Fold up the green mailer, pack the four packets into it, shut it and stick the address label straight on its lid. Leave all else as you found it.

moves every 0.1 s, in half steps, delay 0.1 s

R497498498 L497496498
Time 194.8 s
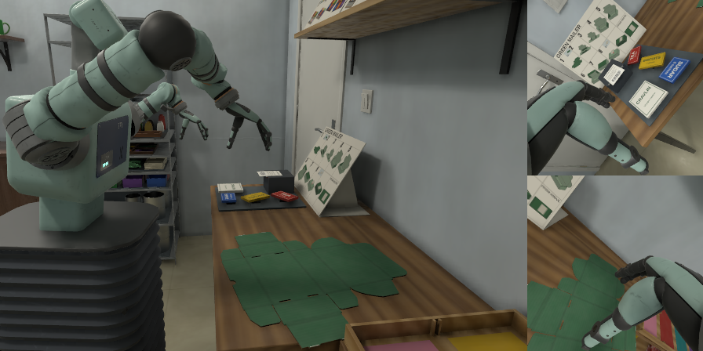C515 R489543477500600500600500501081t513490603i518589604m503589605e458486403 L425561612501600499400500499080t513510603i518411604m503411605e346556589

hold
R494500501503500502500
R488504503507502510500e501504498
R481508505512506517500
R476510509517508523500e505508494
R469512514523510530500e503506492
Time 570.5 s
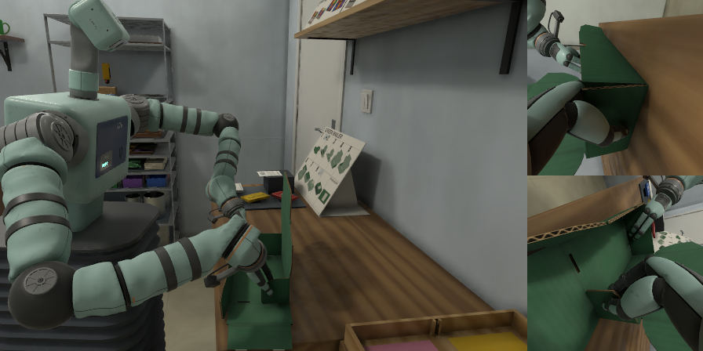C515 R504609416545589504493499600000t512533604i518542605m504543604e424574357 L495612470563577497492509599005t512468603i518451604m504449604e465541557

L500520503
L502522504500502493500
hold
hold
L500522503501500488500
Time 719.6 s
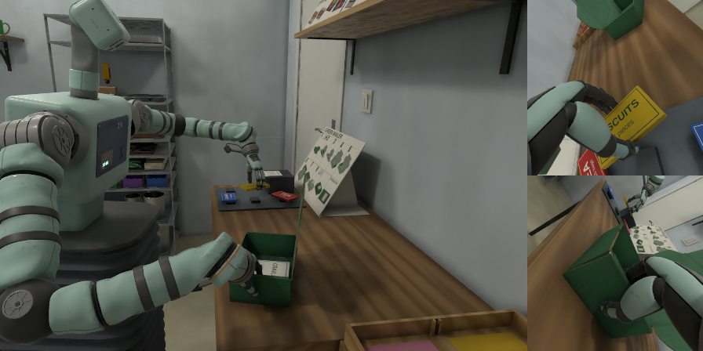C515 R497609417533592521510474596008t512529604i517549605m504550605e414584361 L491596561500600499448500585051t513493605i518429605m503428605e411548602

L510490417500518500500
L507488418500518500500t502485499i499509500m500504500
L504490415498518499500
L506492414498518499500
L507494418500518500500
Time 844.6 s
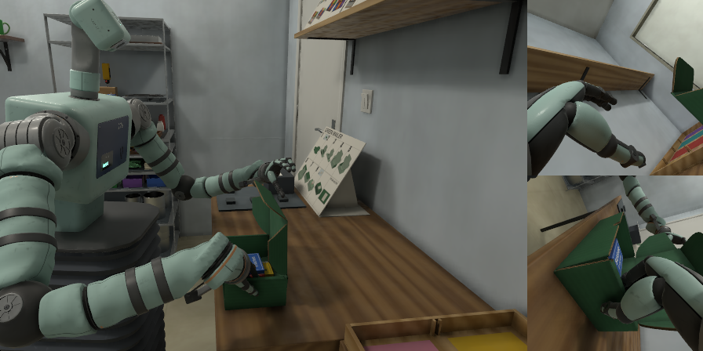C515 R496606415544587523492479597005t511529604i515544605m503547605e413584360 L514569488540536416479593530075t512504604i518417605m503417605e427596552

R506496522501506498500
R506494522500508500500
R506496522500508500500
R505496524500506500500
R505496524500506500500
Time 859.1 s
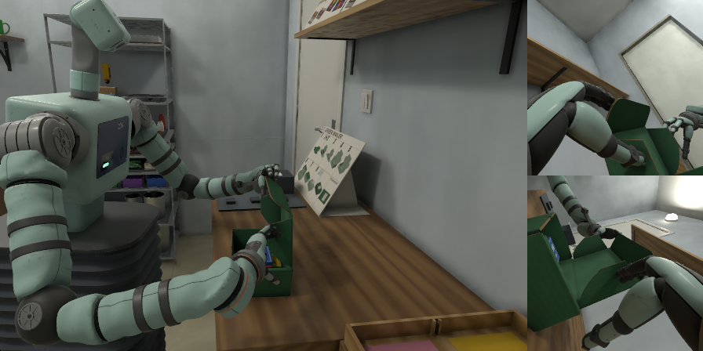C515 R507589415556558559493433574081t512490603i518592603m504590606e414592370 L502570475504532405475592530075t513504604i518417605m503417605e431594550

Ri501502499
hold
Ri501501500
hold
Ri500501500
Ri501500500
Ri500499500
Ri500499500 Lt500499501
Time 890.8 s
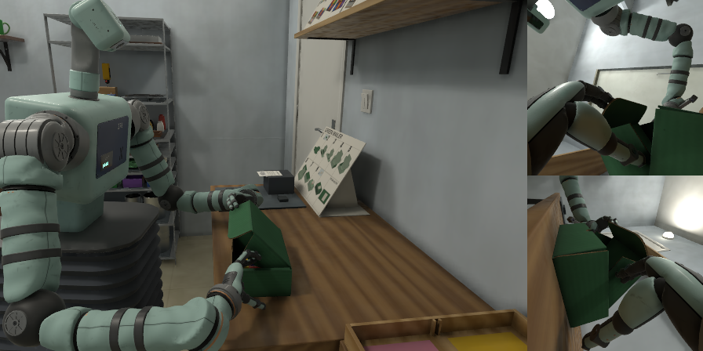C515 R498603415565548560482434573081t512490603i518590604m504590605e403599377 L485590474530525408556573539072t512504605i517418605m503420605e418602543

Ri500506496
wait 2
Ri501505497
Ri501505497
Ri501505497
Ri501505497
Ri501505497
Ri501505497
Ri501505497
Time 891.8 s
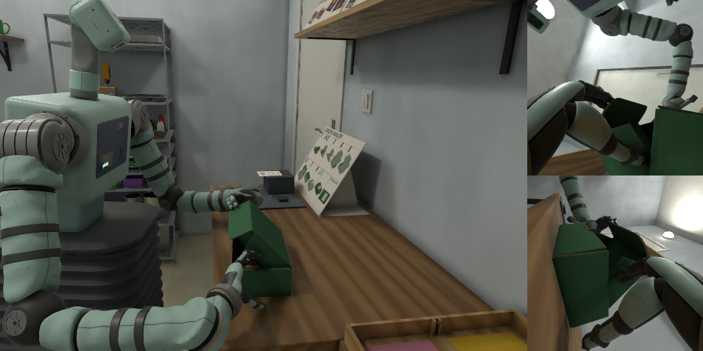C515 R498603415565548560482434573081t512489603i518591603m504590605e403599377 L485590474530525408556573539072t512504605i517418605m503420605e418602543

Ri501505497
Ri501504497
Ri501504497
Ri501504497
Ri501504497
hold
R497494498t500511502i500495501m500494501 L497496500503500500500
R497486490500502500500t500516502i500488502m500488501 L497496500508500499500
R498480483500502503500t500516501i500487501m500487500 L498494503513500500500e510490520
R499478482500502503500t500511500i500490500m500489500 L498494503514500501500
R498478483501506506500t500504500i500491500 L498494503512500501500
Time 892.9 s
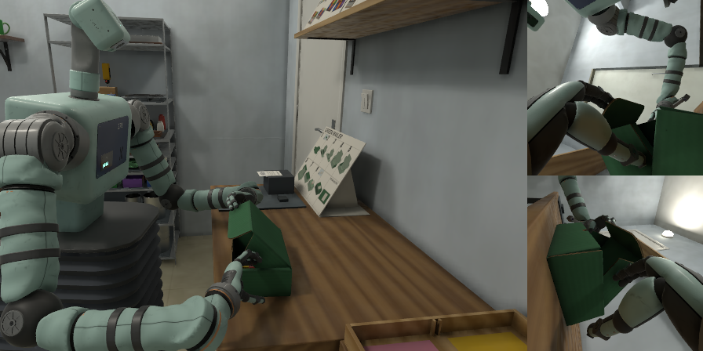C515 R498600412565548559483434573061t513505605i518578606m504578605e403598375 L485589474531532410556570544073t513504605i517418605m503420605e419601546

R497476490502510514500t500502500i500496500m500495500 Li501499501m500497500
R495474496503514520500i500496500m500496500
R496470499503516520500t500503500i500501500m500499500 Li501500501
R496470499503516520500t501510500i500496500m500498500
R495470496504514521500t500501500i500500499m500499500 Li501503501
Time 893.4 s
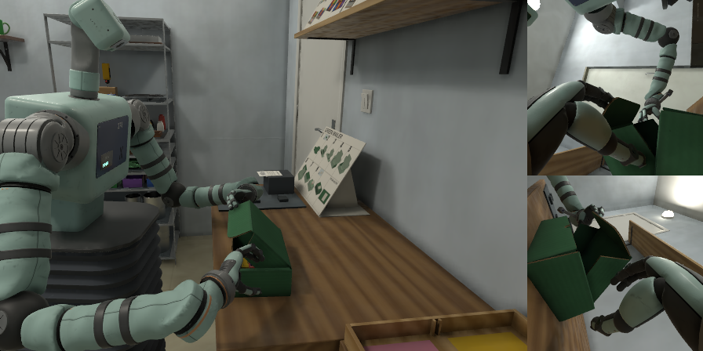C515 R497594409563557552502431573051t513509605i518572606m504572605e399596370 L485589474530535411555569546075t513504605i517415605m503417605e420601547

R494472495504514521500t500506499i500495499m500496499
R495472496503516520500t500495500i500500499m500499500
R494470501503516520500t500496500i500500501 Li501503500
R493470510504516521500 Li501504500
R492472517504516521500i500501500m500501500
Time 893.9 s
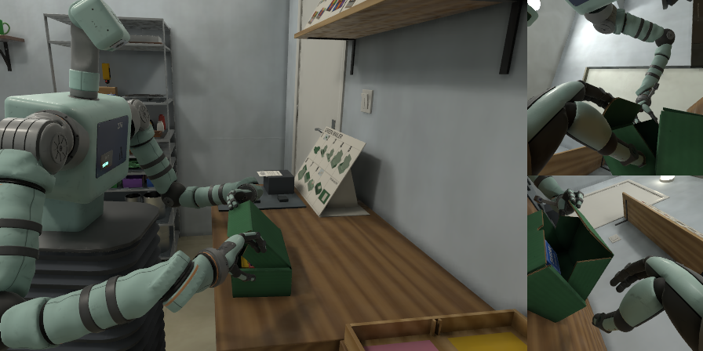C515 R496587409557569545529432568048t513509605i518570606m504570605e396590363 L485589474530535411555569546075t513504605i518416605m503417605e420601547

R493472520503516520500
R494470521503514520500
R494470521504514521500e515476477
R493472520503516522500 Li500503501
R493472520503516522500
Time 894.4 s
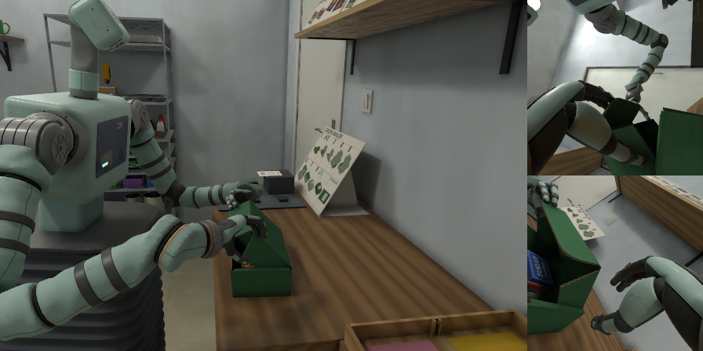C515 R494581413549578539550438561049t513509605i518570605m504570605e398583355 L485589474530535411555569546074t513504605i518417605m503417605e420601547

R493470520504516521500
R493470520504516521500
R493472525503516522500
R494478531503516522500
R495484534504516521500 Li500503501
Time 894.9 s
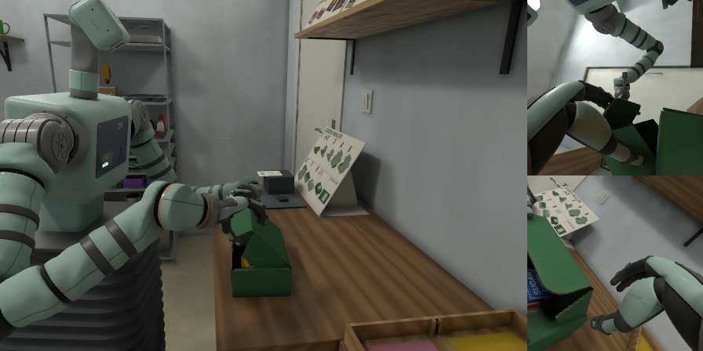C515 R492574420536587535572450548050t513509605i518571605m504571605e407579353 L485589474530535411555569546074t513504605i518417605m503417605e420601547

R493486535504516521500
R493486535503516522500e549494512 Li500504501
R495486534503514522500
R495488534503514522500
R495488534504516521500
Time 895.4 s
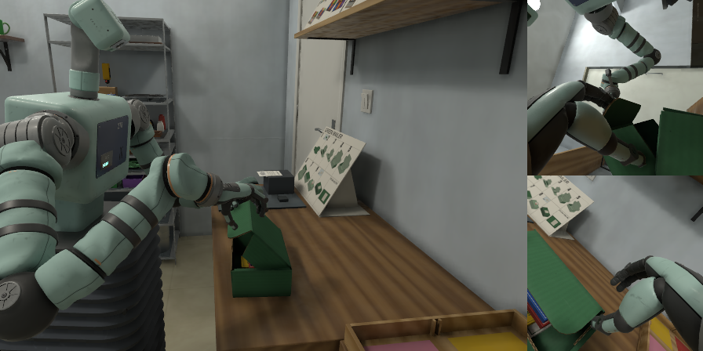C515 R490572429523592533587466535050t513509605i518571605m504571605e420576356 L485589474530535411555569546074t513504605i518417606m503417605e420601547

R493488535503516520500
R493486535503516522500
R496490535503514520500
R498500536502512517500
R499506537502510514500
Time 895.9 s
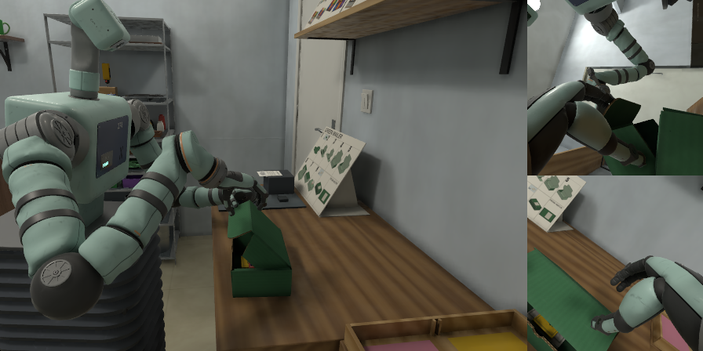C515 R489571437511594533596481522050t513509605i518571605m504571605e434571361 L485589474530535411555569546074t513504605i518417606m503417605e419601547

R501508536502510514500
R498510536502510514500 Li500503500
R498510536502510514500e532504534
R498508536503510512500
R499508537503508512500
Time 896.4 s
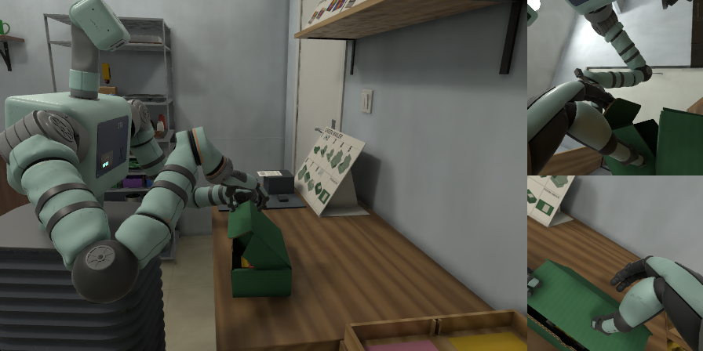C515 R489574447502594534599494512050t513509605i518571605m504571605e443570369 L485589474530535411555569546074t513504605i518417605m503417605e419601547

R500506530502506511500
R499502514499504504500
hold
hold
hold
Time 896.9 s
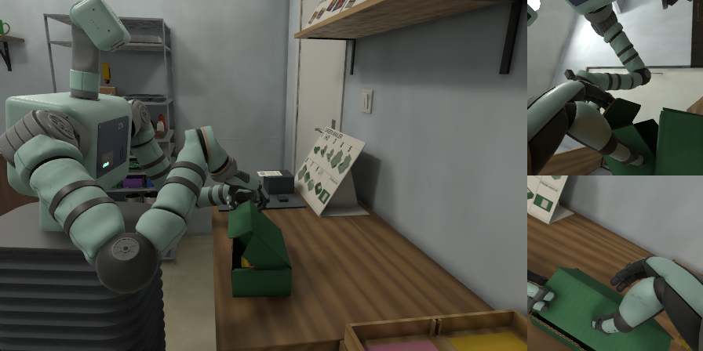C515 R489576452498594535600500508050t513509605i518571605m504571605e446570373 L485589474530535411555569546074t513504605i518417605m503417605e419601547

hold
R500516500500500493500
R500532500501500488500 Li500503501
R499526502502500491500
R499514502
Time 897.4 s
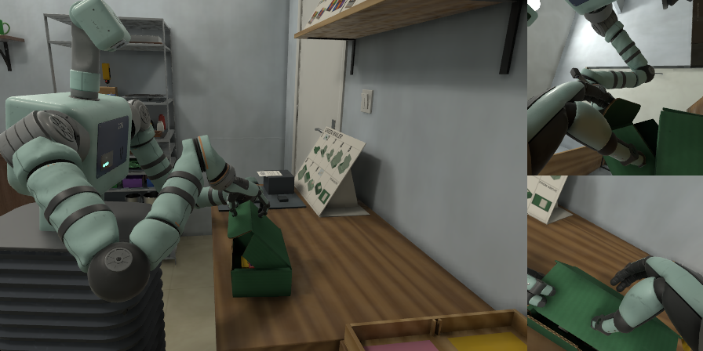C515 R490580452503593535599494508050t513509605i518571605m504571605e442575373 L485589474530535411555569546074t513504605i517417605m503417605e419601547

R500508500 Li501503501
R500508500 L499496502
L496492509502500501500i500498500
L492488517503500502500
Rt499502500 L493484520
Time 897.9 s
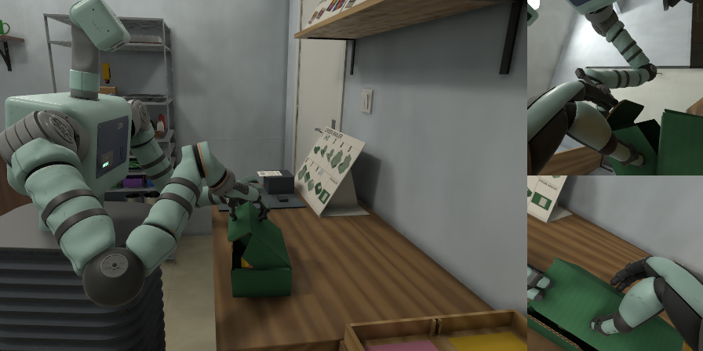C515 R490582452503593535599494508051t513507605i518571605m504571605e441576373 L484588476530537412555569547074t513504605i518418606m503417605e419601549

L493484520502500501500i500499499
hold
hold
Rt499502500 L498496499
Rt499503500
hold
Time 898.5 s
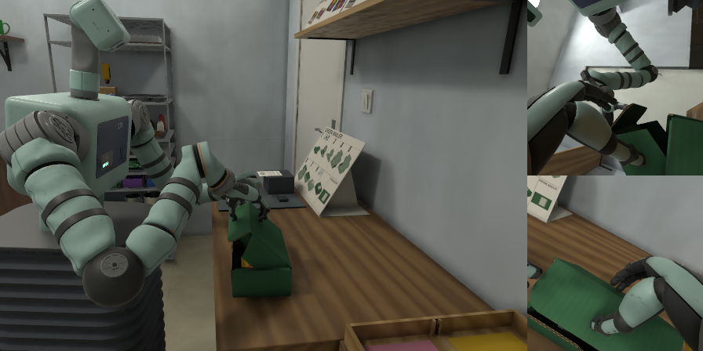C515 R490582452503593535599494508051t513507604i518571605m504571605e441576373 L483586479530538412554569548074t513504605i518417605m503417605e419600551

hold
L505492524509496512500t500496499i500506500m500506500
L512486547517492523500t500490499m500511500
R499498502t498504500 L517482553521492526500i500506500m500505500
L522484550521492526500t500495500i500506500m500505500
L535492534521492526500t500497500
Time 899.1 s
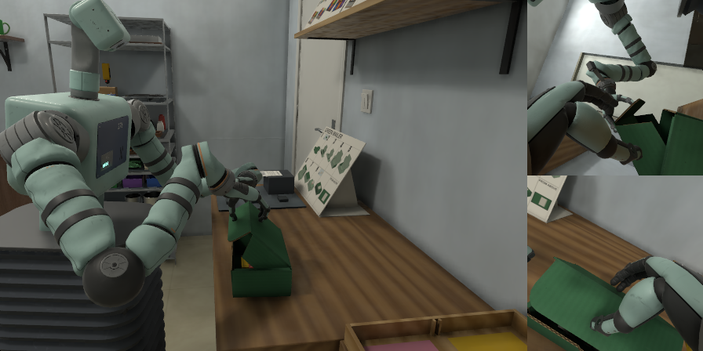C515 R490582452503593535599494508050t512508605i518571605m504571605e441576373 L487584488527553420540570559058t513495604i518424605m503425605e422594563

L544502518521492526500t500490500i500508500m500505500
L552506512522490524500t500497500i500502500m500501500
Rt500503500 L556506510522490524500t500501500
L553508510521490526500i500498500m500499500
L551510506521490526500
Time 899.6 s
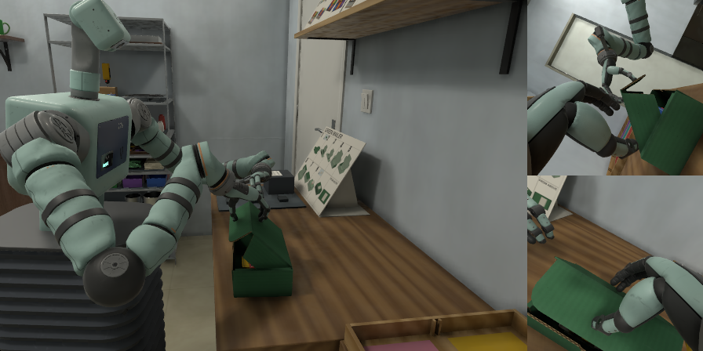C515 R490582452503593535599494508049t512509605i518571605m504571605e441576373 L500586494517573434518564575050t513491604i518429605m503428605e435583566

L548516486520492523500
L547524468520492520500
L547528458520492520500
L547528455519492522500
L545528454519492522500
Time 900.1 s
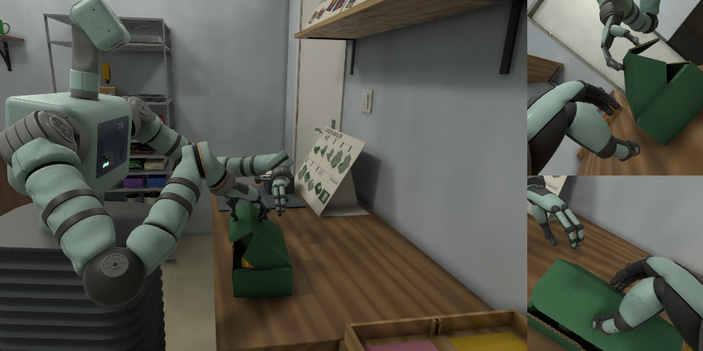C515 R490582452503594535599494508049t512509605i518571605m504571605e441576373 L514594488503586449499551586052t513493604i518428605m503428605e450575557

L544528453518492519500
L527524445515494514500
Rt500502499 L509518436511496508500
L497516435508496506500
Rt500501500 L495518438506496505500
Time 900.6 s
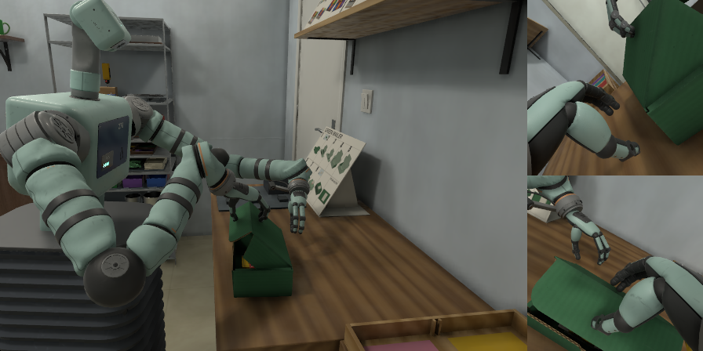C515 R490582452503594535599494508049t513509604i518571605m504571605e441576373 L521601473491592461487538592052t513493604i518428605m503428605e459569541

L496516439506496505500
L498512440506498505500
L498506463
hold
L497496500
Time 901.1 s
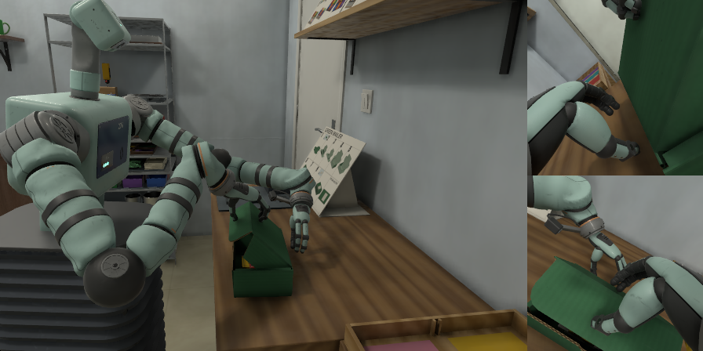C515 R490582451503593535599494508049t513509604i518571605m504571605e441576373 L521606460488593465484533593052t513493604i518428605m503428605e461567531

hold
hold
hold
L484500491
Rt499500500 L472502481
